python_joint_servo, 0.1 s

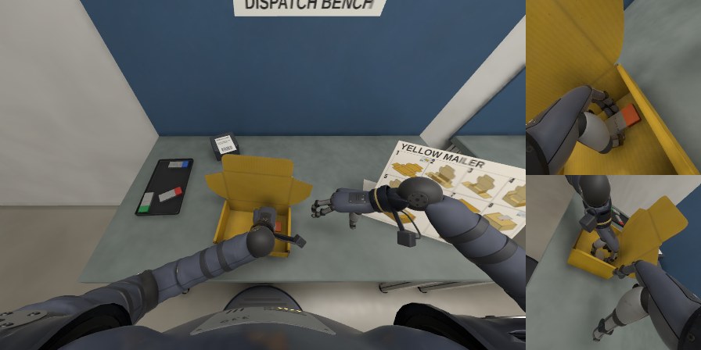R joints -4 62 -7 132 83 -65 -33, 353 -216 142, 3 7 -100, 35 94 7, 96, tips 16 -12 123, 24 104 125, 6 106 125, -10 40 66, -21 39 60. L joints 16 15 -67 115 -15 -87 60, 385 -25 19, 9 -1 -100, -99 13 -9, 36, tips 15 -22 124, 23 -74 126, 6 -73 125, -10 -41 63, -22 -40 57. Torso joints 791. Base. Head 0 52. Camera 125 0 646, 62 0 -78, 0 -100 0
right.servo_j([-0.065, 1.080, -0.126, 2.298, 1.444, -1.134, -0.571])
right.gripper.move(0.096)
right.move_thumb(0.016, -0.012, 0.123)
right.move_index(0.024, 0.104, 0.125)
right.move_middle(0.006, 0.106, 0.125)
right.move_ring(-0.010, 0.040, 0.066)
right.move_little(-0.021, 0.039, 0.060)
left.servo_j([0.285, 0.259, -1.163, 2.008, -0.270, -1.513, 1.053])
left.gripper.move(0.036)
left.move_thumb(0.015, -0.022, 0.124)
left.move_index(0.023, -0.074, 0.126)
left.move_middle(0.006, -0.073, 0.125)
left.move_ring(-0.010, -0.041, 0.063)
left.move_little(-0.022, -0.040, 0.057)
torso.move(0.791)
base.move(0.000, 0.000, 0.000)
head.move(-0.001, 0.899)

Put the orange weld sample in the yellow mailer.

right.servo_j([-0.062, 1.079, -0.127, 2.296, 1.444, -1.135, -0.571])
right.move_thumb(0.016, -0.011, 0.123)
right.move_index(0.023, 0.105, 0.125)
right.move_middle(0.007, 0.106, 0.125)
right.move_ring(-0.010, 0.041, 0.066)
left.servo_j([0.289, 0.256, -1.161, 2.009, -0.266, -1.521, 1.047])
left.gripper.move(0.045)
left.move_thumb(0.015, -0.015, 0.126)
left.move_index(0.023, -0.073, 0.126)
left.move_middle(0.007, -0.078, 0.125)
left.move_ring(-0.010, -0.041, 0.064)
left.move_little(-0.021, -0.039, 0.059)
